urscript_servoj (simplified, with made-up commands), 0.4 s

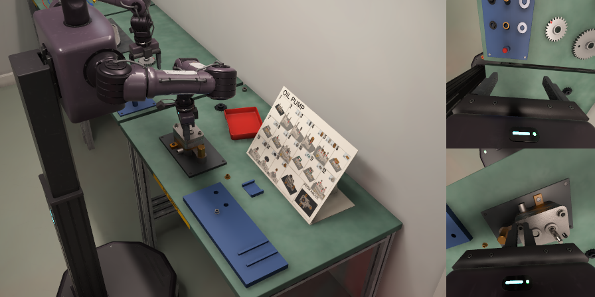R joints 81 16 -109 103 -71 -13 10, 365 -20 84, 0 0 -100, 25 97 0, 12. L joints 103 80 -116 119 -77 -5 38, 371 355 171, 0 0 -100, 100 1 0, 98. Torso joints 894. Base. Camera -247 -1406 1256, 37 68 -63, 87 -49 0
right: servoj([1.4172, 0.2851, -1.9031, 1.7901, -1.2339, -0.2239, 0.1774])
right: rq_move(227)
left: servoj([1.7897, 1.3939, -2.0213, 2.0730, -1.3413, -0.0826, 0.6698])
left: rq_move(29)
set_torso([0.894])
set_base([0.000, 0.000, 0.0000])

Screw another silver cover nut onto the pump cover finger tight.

right: servoj([1.4062, 0.2907, -1.8894, 1.7862, -1.2412, -0.2290, 1.0942])
right: rq_move(255)
left: servoj([1.7895, 1.3927, -2.0214, 2.0715, -1.3408, -0.0823, 0.6696])
set_base([0.000, 0.000, -0.0002])
